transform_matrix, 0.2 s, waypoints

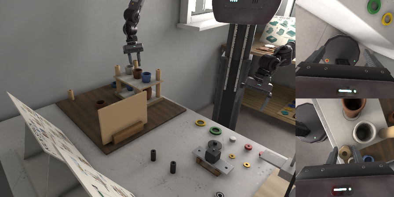R 170 -537 872, 22 26 -94, 76 -65 0, 39. L 213 115 789, 22 -19 -96, 5 -98 20, 110. Base. Camera 1225 82 1322, -78 -40 -49, -45 89 -1
right matrix: 0.611 0.760 0.222 0.170 0.714 -0.650 0.260 -0.537 0.342 -0.001 -0.940 0.872; gripper: 0.039
left matrix: 0.975 0.048 0.219 0.213 0.090 -0.979 -0.185 0.115 0.205 0.200 -0.958 0.789; gripper: 0.110
base: 0.000 0.000 0.000

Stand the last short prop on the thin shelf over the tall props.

right matrix: 0.611 0.760 0.221 0.170 0.714 -0.650 0.262 -0.537 0.342 -0.002 -0.940 0.893; gripper: 0.053
left matrix: 0.975 0.048 0.219 0.213 0.089 -0.979 -0.185 0.115 0.205 0.199 -0.958 0.788
